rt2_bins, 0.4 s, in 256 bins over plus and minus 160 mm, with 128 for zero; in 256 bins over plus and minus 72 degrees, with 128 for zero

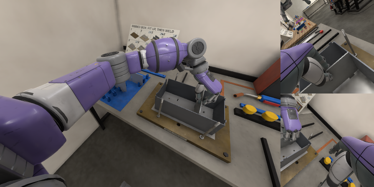R 490 -251 251, 0 0 -100, 96 30 0, 72, tips 15 -12 123, 16 105 124, 6 44 74, -10 40 66. L 539 -47 106, -4 -7 -100, 19 98 -8, 0, tips 16 -40 124, 21 -53 126, 4 -51 123, -12 -48 121. Base. Camera 173 42 432, 60 36 -71, 52 -85 0

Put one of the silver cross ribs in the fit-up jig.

0 128 128 128 128 128 128 66 128 128 128 128 128 128 128 128 128 128 128 128 128 128 121 128 128 128 255 128 128 128 128 128 128 128 128 128 128 128 128 128 128 128
